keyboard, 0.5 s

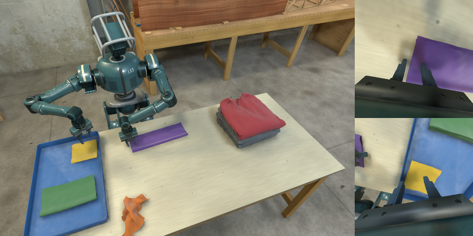R -535 973 813, 0 100 0, -66 0 -75, 50. L -306 1125 900, 4 100 2, 92 -5 38, 37. Base. Camera 1938, 0 70 71, 100 0 0

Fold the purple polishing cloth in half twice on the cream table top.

L> d5 w2 l1 x11
